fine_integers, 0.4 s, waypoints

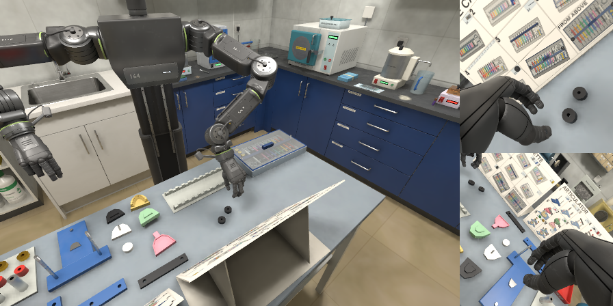R 423 -330 242, 0 1 -100, 91 42 0, 13, tips 13 26 105, 20 52 106, 5 52 105, -8 34 55, -18 33 50. L 535 147 82, 0 1 -100, -97 -25 0, 26, tips 13 -20 105, 20 -58 105, 5 -58 105, -8 -34 56, -18 -33 50. Base. Camera 1027 -72 647, -74 32 -60, 40 92 0
42341,-33011,24233,-16835,-26440,-45,1327,1276,2636,10456,1979,5209,10553,538,5237,10532,-847,3366,5536,-1831,3293,4966,53489,14688,8175,-24784,19251,138,2622,1255,-1954,10474,1993,-5827,10506,523,-5845,10525,-838,-3380,5575,-1767,-3311,4975,0,0,0

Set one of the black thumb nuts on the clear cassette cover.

42339,-33056,24212,-16835,-26443,-44,1327,1257,2629,10476,1978,5214,10553,545,5304,10581,-848,3369,5565,-1808,3305,4945,57889,8921,6303,-24785,19219,9,2631,1257,-1887,10464,2051,-5845,10513,520,-5843,10549,-840,-3380,5573,-1830,-3317,4914,-1,10,0
